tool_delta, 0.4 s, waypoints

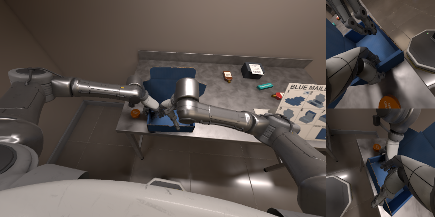R 26 538 305, 11 95 -29, -57 30 77, 104, tips 9 -10 133, 25 113 135, 7 113 135, -11 113 131. L -83 648 405, -26 96 -4, -96 -26 6, 6, tips 18 -44 131, 25 -66 134, 7 -67 133, -11 -66 130. Base. Camera 677, 0 81 58, 100 0 0

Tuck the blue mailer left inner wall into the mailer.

R580542513490504513500t500500500i500501500m500500500r499499501 L500501501500500500495t497476489i497521492m499508498r500502500 B500500500
